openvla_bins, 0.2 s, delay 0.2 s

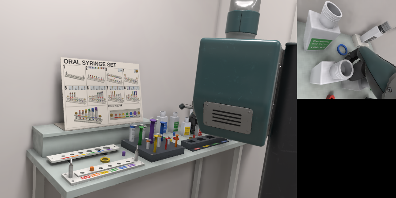R 269 195 1526, -1 99 16, -4 -16 99, 10, tips 15 34 124, 24 59 125, 6 58 125, -10 40 66, -21 39 59. Base. Camera 411, 10 -98 -15

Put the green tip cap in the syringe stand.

128 124 127 128 128 128 0 128 128 128 127 130 128 128 129 127 128 128 128 128 128 128 128 128 128
